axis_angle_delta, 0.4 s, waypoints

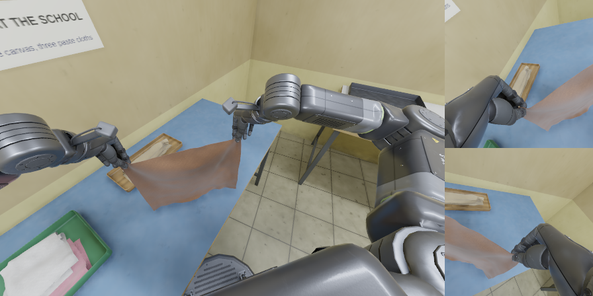R 415 -173 330, 0 14 -99, 100 0 0, 0, tips 15 44 125, 22 52 126, 4 49 126, -13 47 122, -28 49 109. L 414 178 320, 0 -14 -99, -100 1 -1, 0, tips 14 -39 125, 22 -50 125, 3 -47 126, -13 -47 121, -28 -49 109. Base. Camera 69 -22 674, 66 -19 -72, -27 -96 0

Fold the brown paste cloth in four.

right position: 0.0 0.0 -1.9; gripper: 0.1; thumb: 0.1 1.8 -0.7; index: -0.2 -1.2 -0.4; middle: 0.1 -0.5 -0.2; ring: 0.0 0.0 0.0; little: 0.0 0.0 0.0
left position: 0.0 0.0 -1.8; gripper: 0.0; thumb: 0.2 -1.7 -0.6; index: -0.2 1.0 -0.4; middle: 0.1 0.3 -0.2; ring: 0.0 -0.1 0.0; little: 0.0 0.0 0.0
base: 0.0 0.0 0.0
